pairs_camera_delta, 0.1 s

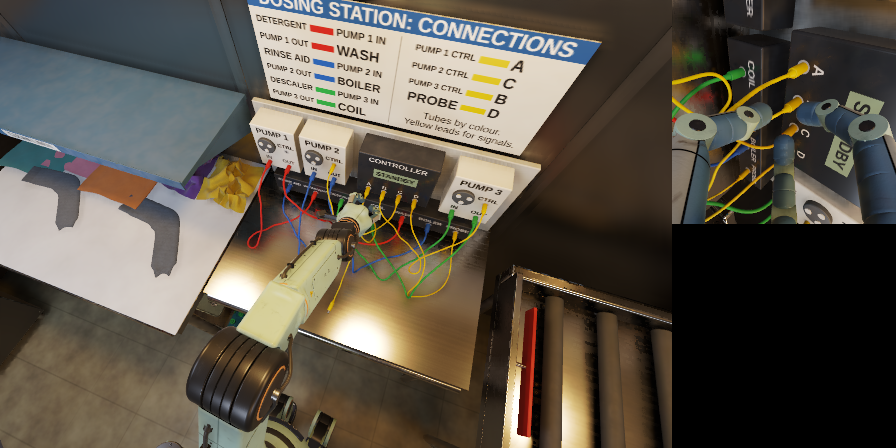R 82 -49 921, 33 -38 86, 55 -66 -51, 23, tips 0 -19 146, 17 10 147, -17 10 147. Base. Camera 1909, -2 -48 -88

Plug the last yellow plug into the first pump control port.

position x=-6 y=+12 z=-6 rotation rx=-6.6 ry=+2.8 rz=-6.5 grip=-1 thumb thumb_x=+0 thumb_y=+0 thumb_z=-1 index index_x=+0 index_y=+0 index_z=-1 middle middle_x=+0 middle_y=+0 middle_z=+0
